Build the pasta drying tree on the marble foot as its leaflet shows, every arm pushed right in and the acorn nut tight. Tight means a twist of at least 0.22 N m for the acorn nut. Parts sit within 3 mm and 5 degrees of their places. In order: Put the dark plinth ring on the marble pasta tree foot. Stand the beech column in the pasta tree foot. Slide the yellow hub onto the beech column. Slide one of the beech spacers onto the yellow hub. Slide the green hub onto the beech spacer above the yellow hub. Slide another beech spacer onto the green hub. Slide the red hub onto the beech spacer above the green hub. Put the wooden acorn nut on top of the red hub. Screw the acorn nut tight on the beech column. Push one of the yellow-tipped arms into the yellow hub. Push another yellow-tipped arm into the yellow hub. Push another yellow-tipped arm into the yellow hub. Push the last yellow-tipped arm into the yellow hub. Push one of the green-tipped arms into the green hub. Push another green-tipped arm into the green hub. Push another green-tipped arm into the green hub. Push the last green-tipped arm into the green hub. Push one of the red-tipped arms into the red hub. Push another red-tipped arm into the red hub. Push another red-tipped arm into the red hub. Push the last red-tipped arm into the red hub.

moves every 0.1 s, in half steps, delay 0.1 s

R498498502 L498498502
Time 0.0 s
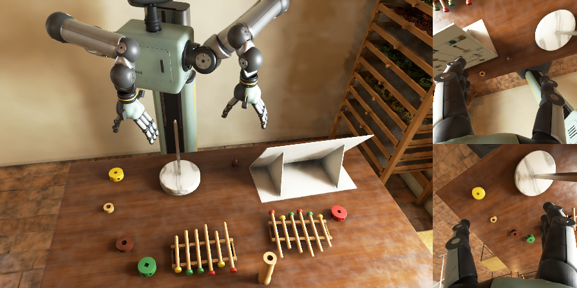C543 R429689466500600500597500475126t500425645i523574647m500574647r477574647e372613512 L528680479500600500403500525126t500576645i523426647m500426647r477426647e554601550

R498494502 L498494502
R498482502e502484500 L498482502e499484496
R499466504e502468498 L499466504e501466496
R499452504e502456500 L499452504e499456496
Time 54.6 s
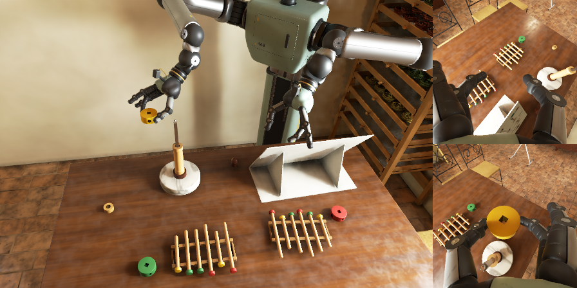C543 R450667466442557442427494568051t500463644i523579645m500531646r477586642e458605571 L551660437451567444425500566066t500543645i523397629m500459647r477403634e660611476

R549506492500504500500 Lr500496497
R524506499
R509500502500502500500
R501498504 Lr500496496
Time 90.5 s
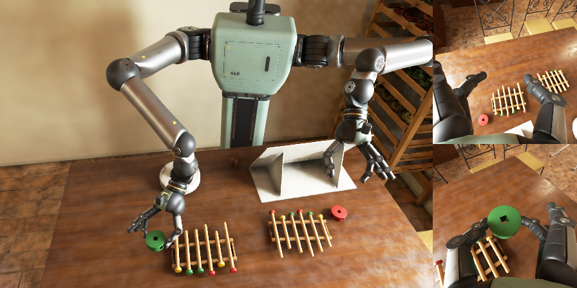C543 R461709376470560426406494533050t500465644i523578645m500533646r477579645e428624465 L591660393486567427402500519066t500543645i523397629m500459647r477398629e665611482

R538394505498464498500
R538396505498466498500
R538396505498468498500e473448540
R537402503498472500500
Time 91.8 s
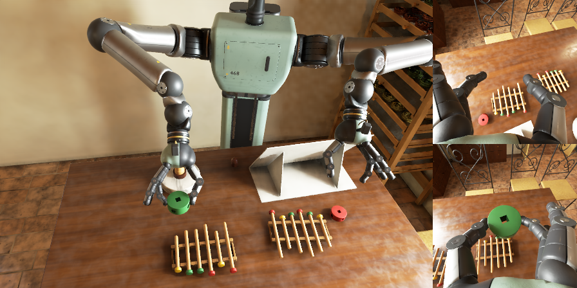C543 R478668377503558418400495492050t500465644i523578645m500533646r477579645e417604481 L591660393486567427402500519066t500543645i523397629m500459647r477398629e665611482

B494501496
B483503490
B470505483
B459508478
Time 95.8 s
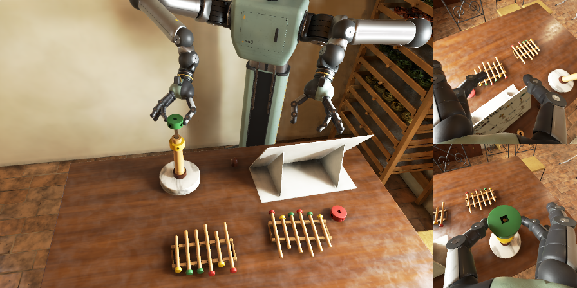C543 R466679474482558420402495518050t500465644i523578645m500533646r477579645e427609581 L575660448467567434410500544066t500543645i523397629m500459647r477398629e670611513

hold
R503498504
hold
hold
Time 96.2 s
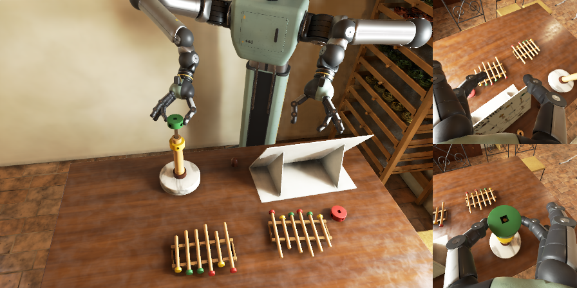C543 R466679474482558420402495518050t500465644i523578645m500533646r477579645e427609581 L575660448467567434410500544066t500543645i523397629m500459647r477398629e670611513

R503516504e501504494
R503538504e500514490
R503554504
R503560504500498500500
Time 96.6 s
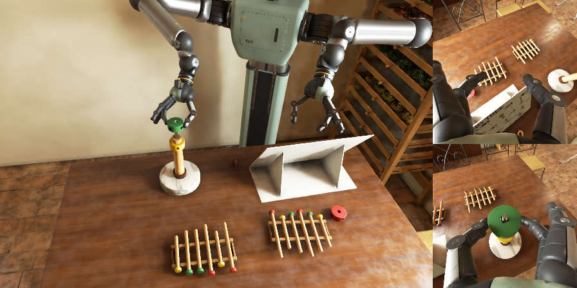C543 R466686474482558420402495518050t500465644i523578645m500533646r477579645e427612579 L575660448467567434410500544066t500543645i523397629m500459647r477398629e670611513

R503552506
R503540506
R503522506
hold
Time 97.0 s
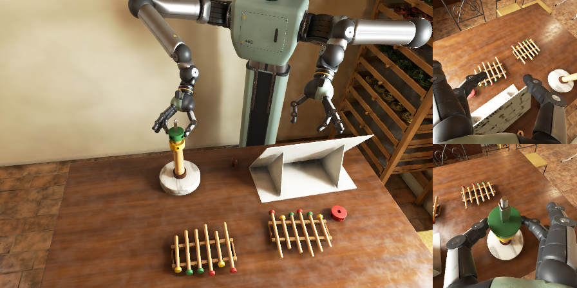C543 R466694474483557420402495518050t500465644i523578645m500533646r477579645e426617578 L575660448467567434410500544066t500543645i523397629m500459647r477398629e670611513

hold
Rt500516496m500476494
Rt500499500m500499500
Rm500501500
R501502504t500499500
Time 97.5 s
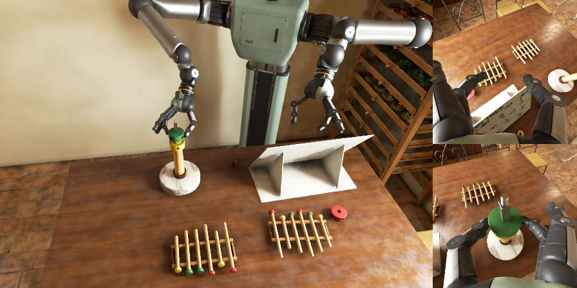C543 R466694474483557420402495517053t500464644i523578645m500535647r477579645e426617578 L575660448467567434410500544066t500543645i523397629m500459647r477398629e670611513

Rt500499500m500499500
Rt500499500m500499500
Rt500495500i500502499m500503500r500502499
Rt500490500i500513493m500508500r500512493
Rt500488500i500516490m500512499r500517490
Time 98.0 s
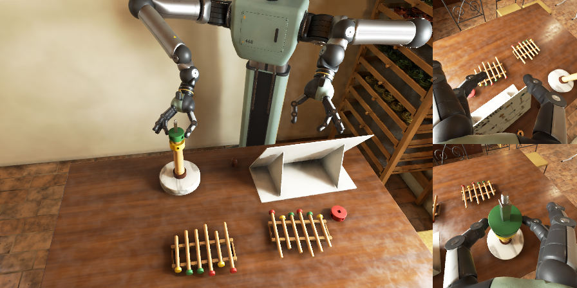C543 R466695474483558420402495517059t500462644i523579645m500538647r477580645e426617578 L575660448467567434410500544066t500543645i523397629m500459647r477398629e670611513

Rt500489501i500517489m500511500r500517489
Ri500513491m500507500r500511492
Rt500496500i500509493m500503500r500506495
Ri500505496
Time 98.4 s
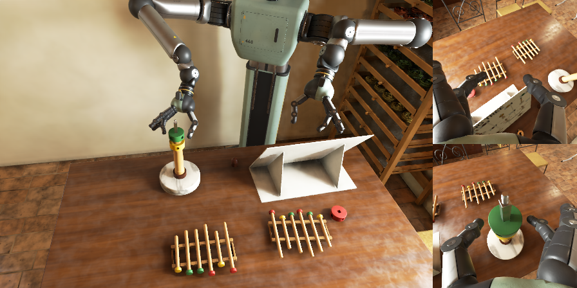C543 R466695474483558420402495517081t500450645i523599633m500549647r477597634e426617578 L575660448467567434410500544066t500543645i523397629m500459647r477398629e670611513

Ri500503497r500504496
R503494514
R505486534r500504496
R506480554
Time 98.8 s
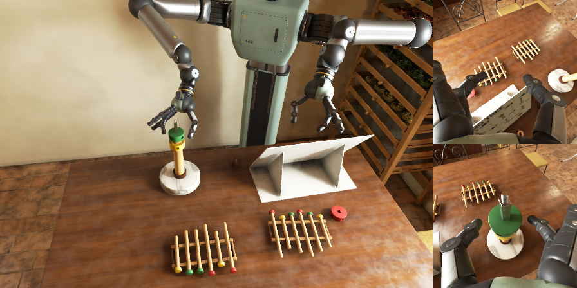C543 R467694476483558420402495517082t500450645i523602629m500549647r477597634e425617580 L575660448467567434410500544066t500543645i523397629m500459647r477398629e670611513

R510478563
R524488560502496500500e496486519
R544504546504494501500
R560520535504492501500
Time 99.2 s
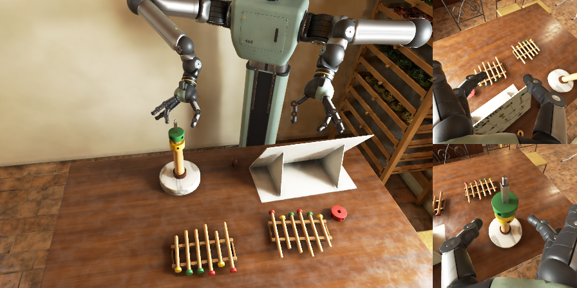C543 R471691488485558420401495515082t500450645i523602629m500549647r477597634e424614584 L575659448467567434410500544066t500543645i523397629m500459647r477398629e670611513

R569530529504492501500
R575534528506490501500
R588538532508486500500
R596542534508484500500
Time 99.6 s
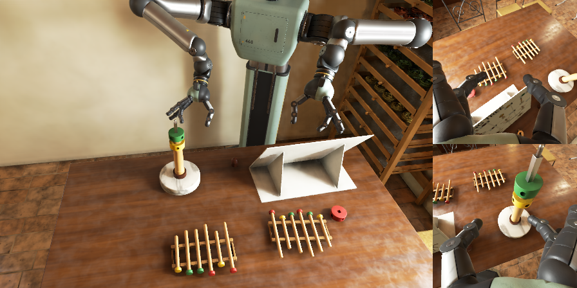C543 R486698494490561422401494508082t500449645i523602629m500549647r477597634e431615570 L575660448467567434410500544066t500543645i523397629m500459647r477398629e670611513

R596542532506482501500e563508414
R600544531508480500500e567512417
R598544532508480500500
R598546532508480500500
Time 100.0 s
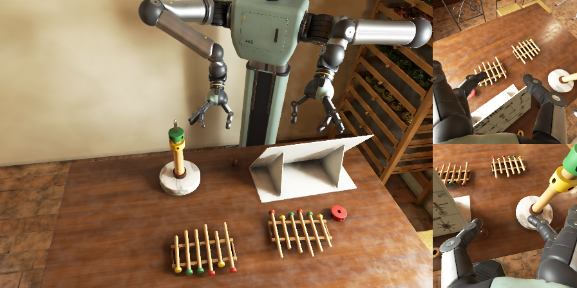C543 R508708501500566425400493494082t500449645i523602629m500549647r477597634e445618553 L575659448467567434410500544066t500543645i523397629m500459647r477398629e670611513

R598548530508480500500
R596548530506480501500
R594548532506480501500
R596548534506480499500
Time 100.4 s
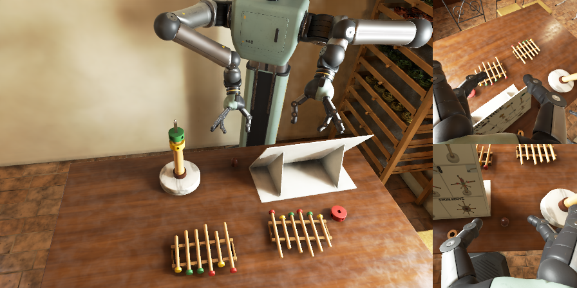C543 R529719507511570429403493478082t500449645i523602629m500549647r477597634e461627540 L575660448467567434410500544066t500543645i523397629m500459647r477398629e670611513

R596546534506480499500e570542464
R596548532506482499500
R594550531504484499500
R588550532504484499500
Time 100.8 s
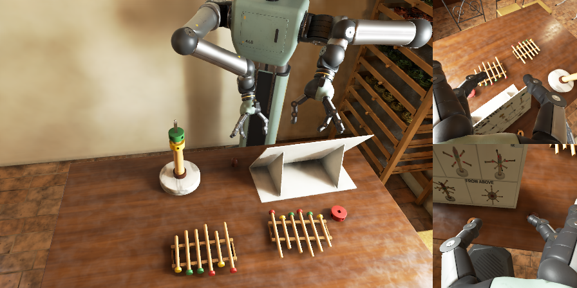C543 R550730513520573435406495465082t500449645i523602629m500549647r477597634e478638533 L575660448467567434410500544066t500543645i523397629m500459647r477398629e670611513

R581550529504486499500
R568544523502488500500
R551534519502492498500e535530499
R531520512e513526502
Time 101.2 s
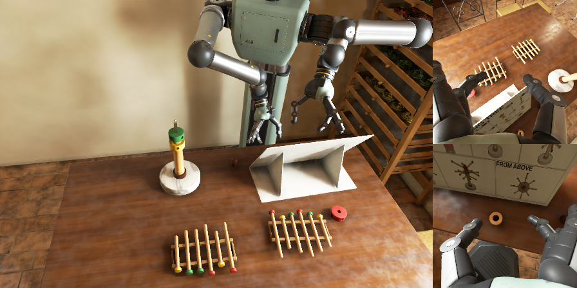C543 R567741518526574438410495456082t500449645i523602629m500549647r477597634e489647531 L575660448467567434410500544066t500543645i523397629m500459647r477398629e669611513

R511508506500498500500e502514502
Re496506501
Re488508502
hold
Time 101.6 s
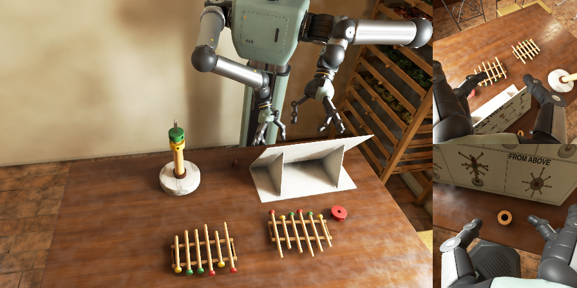C543 R570743519527574439411495455082t500449645i523602629m500549647r477597634e489650531 L575660448467567434410500544066t500543645i523397629m500459647r477398629e670611513

hold
hold
R503516493t500503500m500496500
R505532485t500507500m500493500e506504499
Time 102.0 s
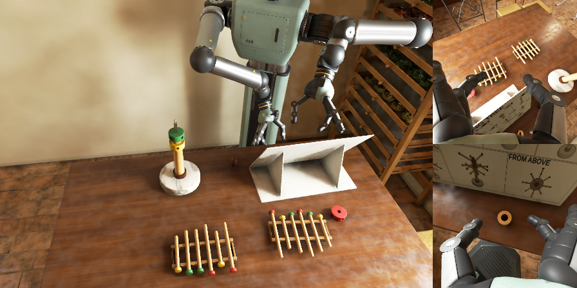C543 R570743519527574439411496455082t500450645i523602629m500549647r477597634e489650531 L575660448467567434410500544066t500543645i523397629m500459647r477398629e670611513

R503538483t500510500m500490500e500514502
R502538487t500510500m500489500e493522504
R501536494t500508500m500494500e496520503
R500532498t500504500m500495500e499520504
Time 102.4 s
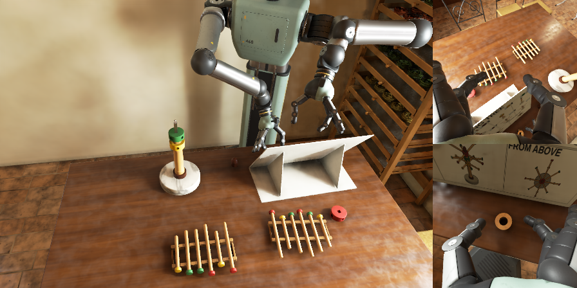C543 R571752515527574439411495455063t500458645i523602629m500539647r477597634e489654532 L575660448467567434410500544066t500543645i523397629m500459647r477398629e670611513

R500520502t500504500m500496500e498514502 L499498504
Rt500501500m500499500
Rt500508499i500498502m500488498r500504497
Rt500501500i500501500m500499500r500505495
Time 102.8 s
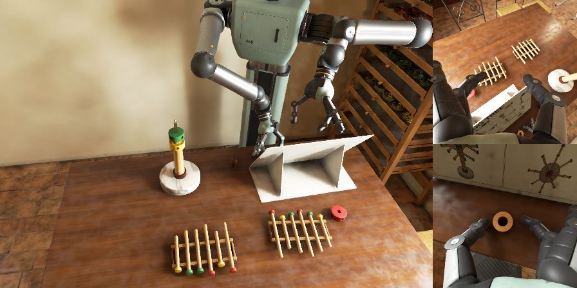C543 R571755515527574439411495455056t500462645i523602629m500535647r477598634e489656533 L575660448467567434410500544066t500543645i523397629m500459647r477398629e670611513

Rt500504500m500498500
Rt500504501m500498501r500503497
Rm500496500
Rt500505500m500495500
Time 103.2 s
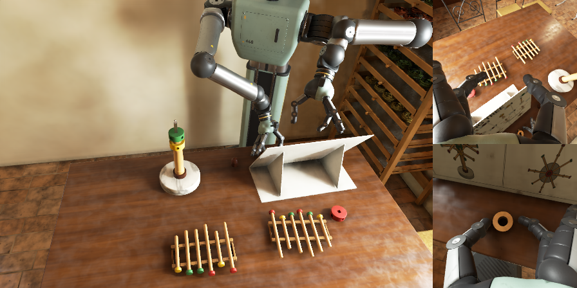C543 R571755515527574439411496455047t500466645i523602630m500531646r477602629e489656533 L575660448467567434410500544066t500543645i523397629m500459647r477398629e670611513

Rt500505500i500501499m500495500
Rt500506500m500495500
Rt500505500m500495500
Rt500505500m500495500
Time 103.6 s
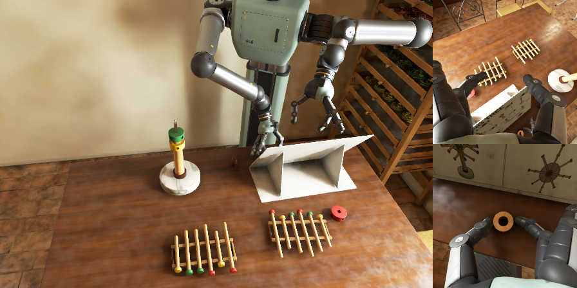C543 R571755515527574439411496455036t500472645i523601631m500525646r477603629e489656533 L575660448467567434410500544066t500543645i523397629m500459647r477398629e670611513

Rt500505500m500495500
Rt500506499i500501499m500492498r500499501
Rt500516494i500499501m500476490r500496504
Rt500525489i500496504m500463481r500494505
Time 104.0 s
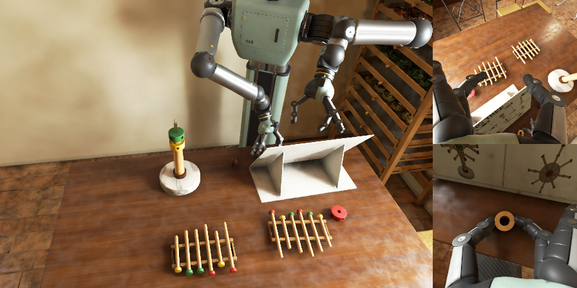C543 R571755515527574439411496455030t500475645i523601631m500523647r477602629e489656533 L575660448467567434410500544066t500543645i523397629m500459647r477398629e670611513

Rt500527487i500493506m500461478r500494505
Rt500527488i500492506m500460478r500494505
Rr500494505
Ri500494504r500493505
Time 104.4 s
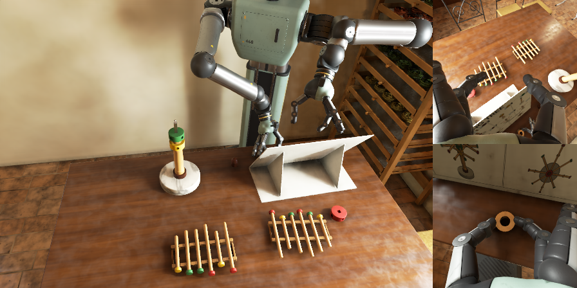C543 R571755515527574439411496455027t500477644i523594637m500522646r477596635e489656533 L575660448467567434410500544066t500543645i523397629m500459647r477398629e670611513

R500496502i500494504
R500482502i500494504
R498468502i500495503r500495503
R498456500m500459478r500494503
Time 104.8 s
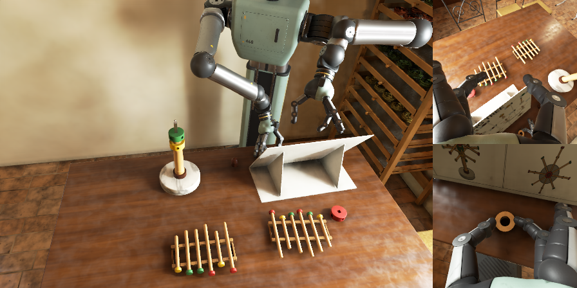C543 R571753515527574439411496455027t500477644i523587641m500522646r477589639e487656533 L575660448467567434410500544066t500543645i523397629m500459647r477398629e670611513

R498452500
R498458500i500498501r500496502
R500466502i500498501r500495502
R500480502
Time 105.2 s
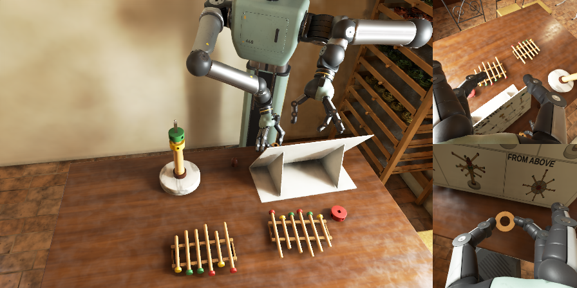C543 R571744515527574439411496455027t500477644i523584643m500522646r477583643e484655533 L575660448467567434410500544066t500543645i523397629m500459647r477398629e670611513

R500492502i500498501r500495502
hold
hold
R481482498500504500500
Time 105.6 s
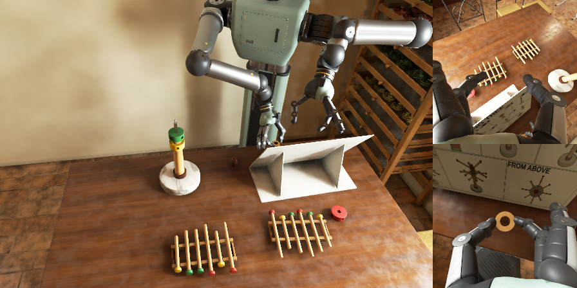C543 R571742515527574439411496455027t500477644i523582643m500522646r477578645e484655533 L575660448467567434410500544066t500543645i523397629m500459647r477398629e670611513

R461464489502506500500i500498501
R439446481502510500500
R426434476502514500500
R417426473502518502500
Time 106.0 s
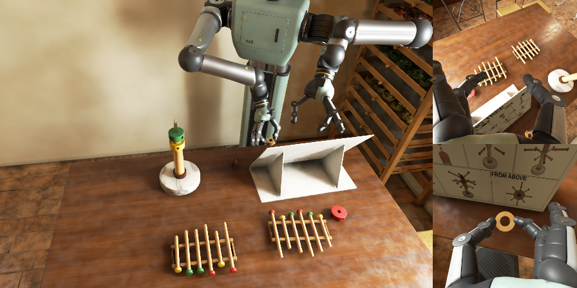C543 R559732511523575438408497461027t500477644i523581644m500522646r477578645e473649535 L575660448467567434410500544066t500543645i523397629m500459647r477398629e670611513

R413422472504520501500
R413422472504522501500
R415422472502524502500e459416518
R415422472502524502500e464396523
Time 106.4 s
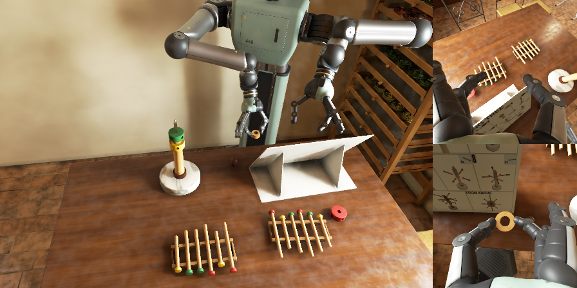C543 R540716504513577437403497476027t500477644i523581644m500522646r477578645e462634539 L575659448467567434410500544066t500543645i523397629m500459647r477398629e670611513

R415422472502524502500e468380533
R413424470502526502500e465398541
R414422468502526502500e462420546
R412424468502526502500e471424549
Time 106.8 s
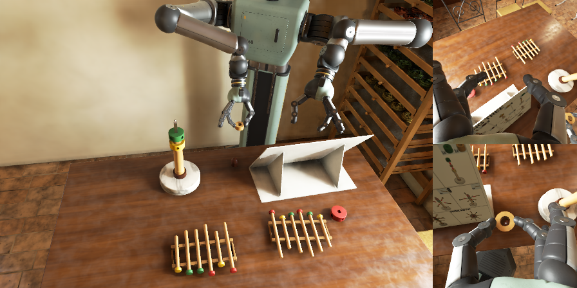C543 R522699498501578437400497494027t500477644i523581644m500522646r477578645e454612547 L575660448467567434410500544066t500543645i523397629m500459647r477398629e670611513

R412424468500526502500e471430551
R414428468500526502500e471450549
R411430464498526502500e479446549
R411432462498526500500e485450546
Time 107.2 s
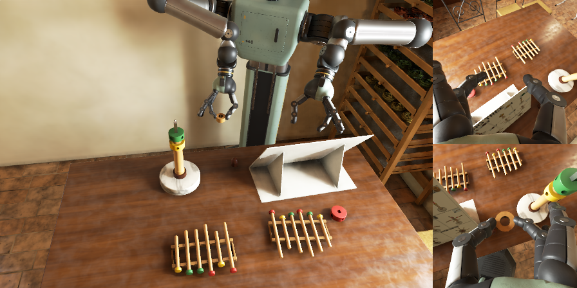C543 R502684490488578439401496514027t500477644i523581644m500522646r477578645e448599559 L575660448467567434410500544066t500543645i523397629m500459647r477398629e670611513

R411432462498526500500e483466540
R409436461496524503500
R406442457496522503500
R405450451496522501500
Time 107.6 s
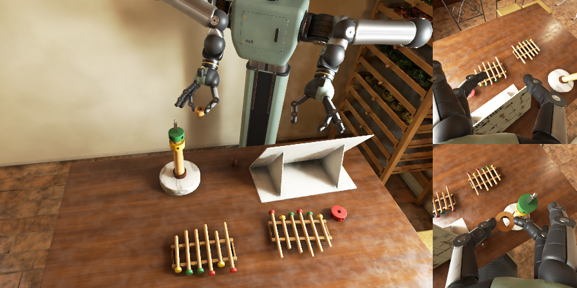C543 R483670481477577440405496531027t500477644i523581644m500522646r477578645e444593567 L575660448467567434410500544066t500543645i523397629m500459647r477398629e670611513

R406460445496520501500
R413480442496518503500
R423496442496516503500
R446512452496510501500
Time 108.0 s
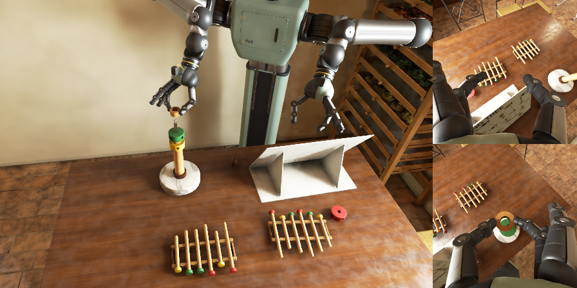C543 R463665468468576443410496544027t500477644i523581644m500522646r477578645e443596566 L575660448467567434410500544066t500543645i523397629m500459647r477398629e670611513

R469522465496506501500e508516480
R486516482
hold
hold
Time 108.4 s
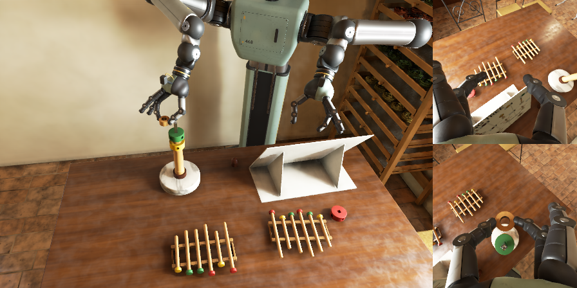C543 R459669462466575443412496547027t500477644i523581644m500522646r477578645e444598564 L575660448467567434410500544066t500543645i523397629m500459647r477398629e670611514

R501498504
hold
hold
hold
R512500520
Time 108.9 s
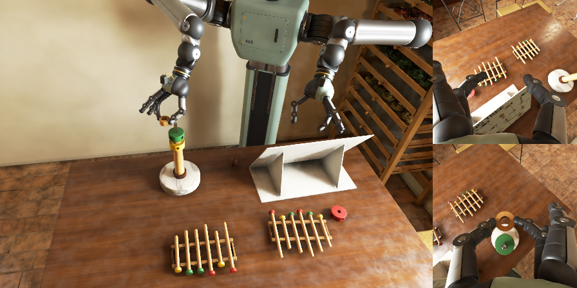C543 R459669462466575442412496547027t500477644i523581644m500522646r477578645e444598564 L575660448467567434410500544066t500543645i523397629m500459647r477398629e670611514

R524500538498502502500t500525490i500499500m500459477
R530500547
R530504547498500502500
R521512535i500498501
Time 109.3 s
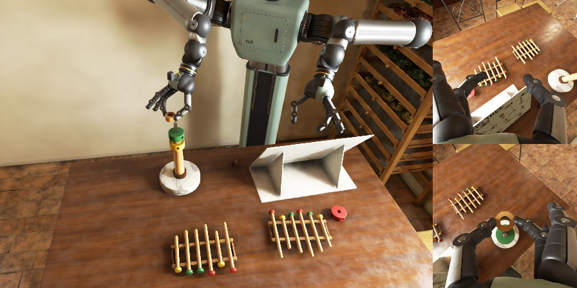C543 R465669471465573442412495547027t500477644i523579644m500521646r477578645e444596565 L575659448467567434410500544066t500543645i523397629m500459647r477398629e670611514

R512518520
R504524509500500500500
R501524506
R499520504
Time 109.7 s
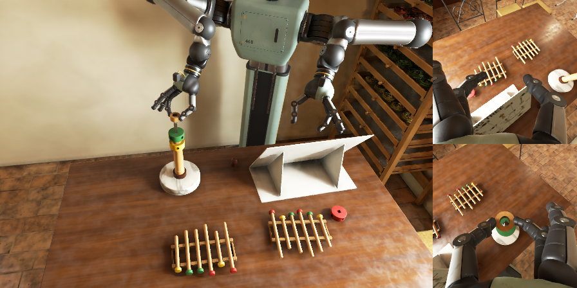C543 R467674473465573442412495547027t500477644i523578645m500521646r477578645e443598565 L575660448467567434410500544066t500543645i523397629m500459647r477398629e670611513

R498518502
R498518502
R500518502
hold
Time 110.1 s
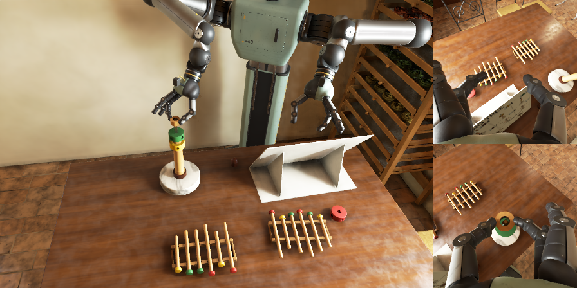C543 R467678473464573441412495547027t500477644i523578645m500522646r477578645e443600563 L575659448467567434410500544066t500543645i523397629m500459647r477398629e670611513

R501506504
hold
hold
R500498502
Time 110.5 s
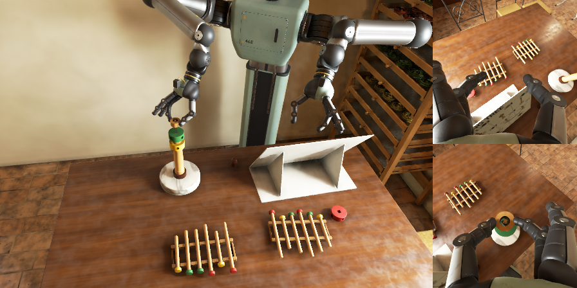C543 R467679473465573442412495547027t500477644i523578645m500521646r477578645e443600563 L575660448467567434410500544066t500543645i523397629m500459647r477398629e670611513

hold
R500502502
R500520502
R500538502
R500544502
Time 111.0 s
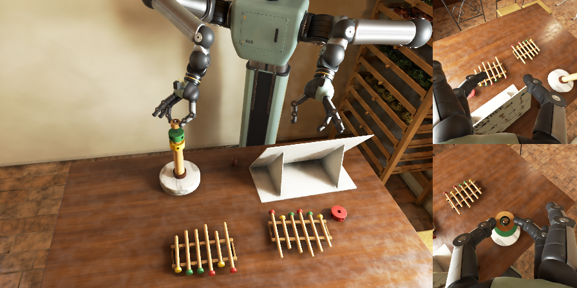C543 R467683473465573442412495547027t500477644i523578645m500522646r477578645e443602562 L575659448467567434410500544066t500543645i523397629m500459647r477398629e670611513

R500538502e504514487
R501522504e504506491
Re503504495
hold
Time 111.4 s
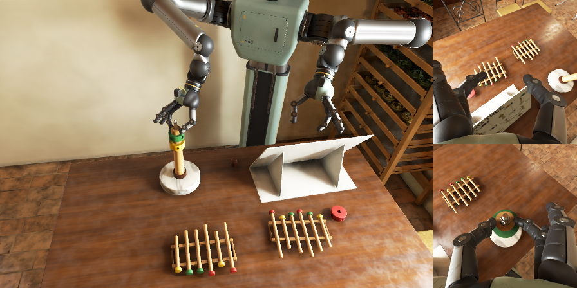C543 R467688473464573441412495547027t500477644i523578645m500522646r477578645e443604561 L575660448467567434410500544066t500543645i523397629m500459647r477398629e670611513

R500502502
Rt500519493m500467484 L500498500500498502500t500502500m500498500
Rt500507498m500488496 L502508489506492509500t500505500m500494500
R503500506t500499500m500500501 L505520475514482518500t500508500m500492500
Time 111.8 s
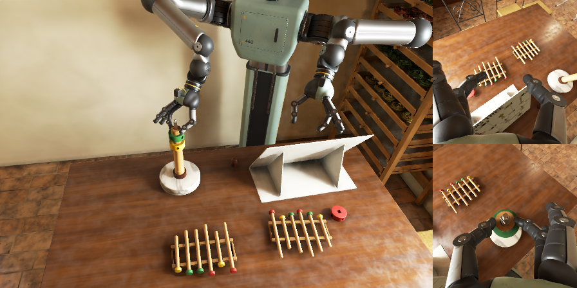C543 R467688473465573441412495547028t500477644i523578645m500522646r477578645e443604561 L575660447467567434409496542068t500544645i523397629m500458647r477398629e670612513

R508492521m500501500 L509528462520472529500
R516484540t500499500 L509530453526464538500
R521474555t500499500 L511532453528460541500
R516468560498500500500t500496500i500508496m500503500r500508496e502462522 L512532455530456541500
